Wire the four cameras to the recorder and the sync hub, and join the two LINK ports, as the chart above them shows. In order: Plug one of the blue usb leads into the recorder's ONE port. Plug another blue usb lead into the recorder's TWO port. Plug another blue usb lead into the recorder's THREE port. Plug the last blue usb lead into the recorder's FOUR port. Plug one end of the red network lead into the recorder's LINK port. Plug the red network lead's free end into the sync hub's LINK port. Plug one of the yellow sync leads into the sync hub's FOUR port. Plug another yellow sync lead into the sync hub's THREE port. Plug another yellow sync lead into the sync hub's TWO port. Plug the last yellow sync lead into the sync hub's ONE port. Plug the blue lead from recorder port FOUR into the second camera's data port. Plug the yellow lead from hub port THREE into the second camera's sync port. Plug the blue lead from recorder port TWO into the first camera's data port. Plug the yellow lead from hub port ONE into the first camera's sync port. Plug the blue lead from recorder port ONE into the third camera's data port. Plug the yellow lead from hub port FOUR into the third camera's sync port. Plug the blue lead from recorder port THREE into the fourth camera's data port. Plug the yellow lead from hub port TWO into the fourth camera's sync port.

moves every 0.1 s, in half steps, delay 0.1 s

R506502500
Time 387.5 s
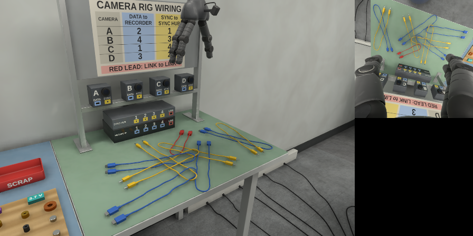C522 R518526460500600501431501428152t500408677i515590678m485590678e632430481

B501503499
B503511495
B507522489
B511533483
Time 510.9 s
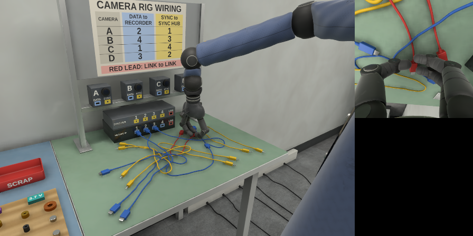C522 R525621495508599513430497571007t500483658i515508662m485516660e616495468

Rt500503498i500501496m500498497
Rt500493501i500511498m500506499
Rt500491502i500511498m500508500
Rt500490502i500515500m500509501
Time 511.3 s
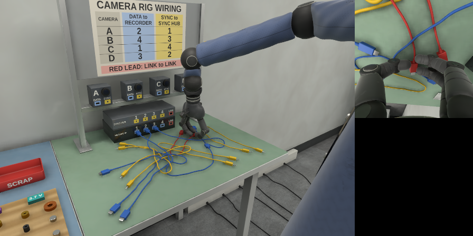C522 R525622495508599513430497571017t500478659i515516659m485520659e616495468

Rt500496500i500509501m500504501
R500496496
Ri500501500
hold
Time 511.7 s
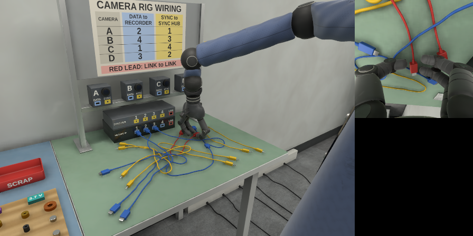C522 R525622495508599513430497571028t500474659i515524660m485524660e616495468

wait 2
R490478482e487478499
R480458462e475452497
R463452437e467452496
R453462415e456476495
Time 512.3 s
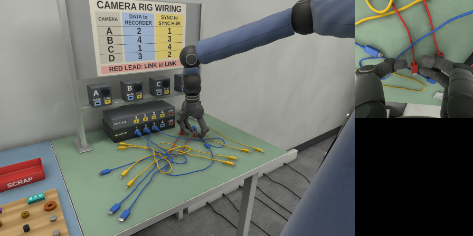C522 R522616490508599513430496571028t500474659i515524660m485524660e612487468

R450474407500492500500e456492495
R449478410500482500500e458506496
R455484416498466499500e469510497
R457488421498448499500e471498496
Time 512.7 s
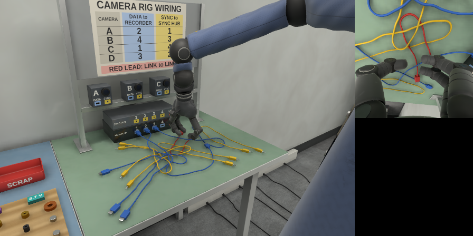C522 R512611471507599514423496564028t500474659i515524660m485524660e604486467

R458488424500434500500
R459488426500426500500
R460492424500420500500
R462492430500418500500e482488496
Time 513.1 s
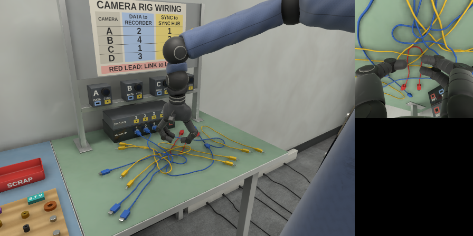C522 R502610455499599516402497518028t500474659i515524660m485524660e598483466

R465494433498418499500e480488495
R466494434498418499500e486488496
R467494437500418500500e488494497
R467494439499416502500e488494497
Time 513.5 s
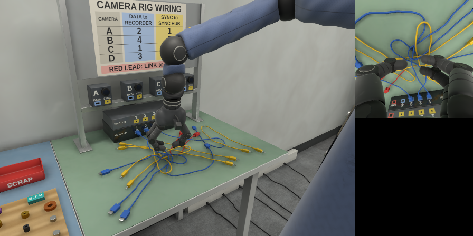C522 R495609441491599513410497457028t500474659i515524660m485524660e593480464

R467494438497416501500e485492495
R468496439498418499500e480494495
R468496439500418500500e477492494
R468496441499418502500e471492491
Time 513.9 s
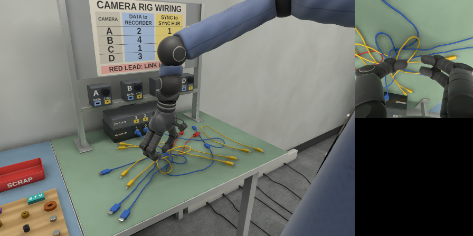C522 R487608428486599505452497412028t500474659i515524660m485524660e588477463

R467498438499416502500e466492489
R467496439500416500500
R466498436500418500500
R464498435498418499500
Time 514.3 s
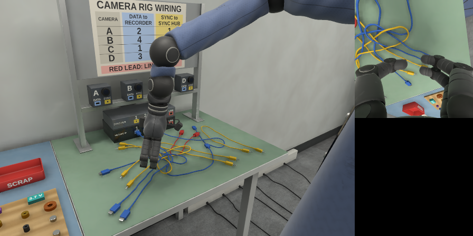C522 R480608415486599496513497401028t500474659i515524660m485524660e578474459

R463498432498418499500e434482472
R460498429499420502500
R460498424499424502500
R460500424500430500500
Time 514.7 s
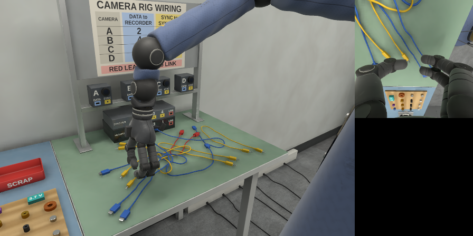C522 R472608400492599488567497426028t500474659i515524660m485524660e562470452

R460502429500440500500
R465502433500456500500e432494460
R468502441500476500500e445498466
R473500448e457506474
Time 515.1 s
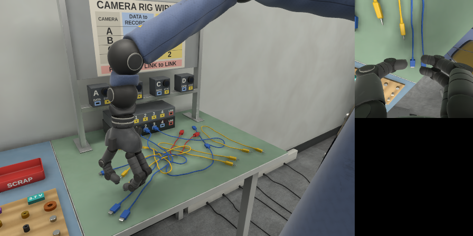C522 R464609385498599485591496458028t500474659i515524660m485524660e547468443

R484500468e479508488
hold
hold
R501498498
